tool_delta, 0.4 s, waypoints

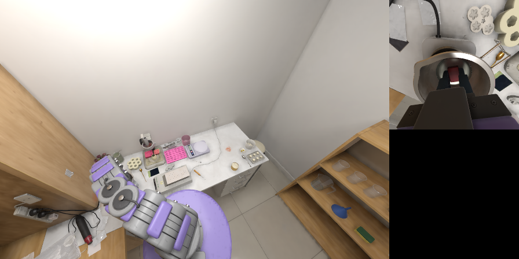R -543 1039 418, 1 100 0, 27 0 96, 24. Base. Head -89 46. Camera 1130, 0 72 70, 100 0 0

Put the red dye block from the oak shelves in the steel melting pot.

R500500500500500500514 B500500500 E502500
